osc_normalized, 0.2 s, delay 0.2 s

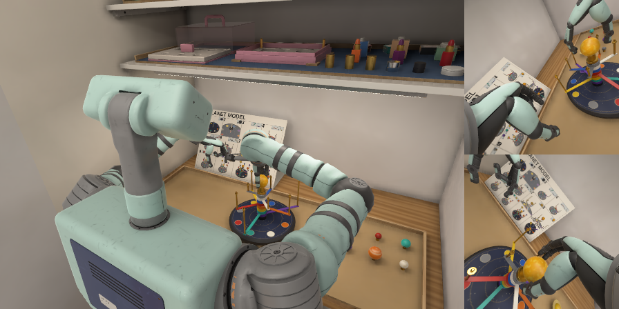R 504 41 196, 0 -1 -100, 98 20 0, 58, tips 12 4 105, 20 74 105, 6 75 105. L 531 236 196, -9 -15 -98, -87 50 0, 32, tips 13 -9 105, 13 -69 105, 5 -36 63. Base. Camera -220 -345 737, 72 50 -48, 54 -84 -6

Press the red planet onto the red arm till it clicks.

[0.022, -0.155, 0.094, 0.001, -0.013, 0.021, -0.45, 0.000, 0.000, 0.000, 0.000, 0.000, 0.000, 0.000, 0.000, 0.000, 0.001, 0.002, -0.001, 0.000, 0.000, 0.000, 0.21, 0.000, 0.000, 0.000, 0.000, 0.000, 0.000, 0.000, 0.000, 0.000, 0.000, 0.000, 0.000]
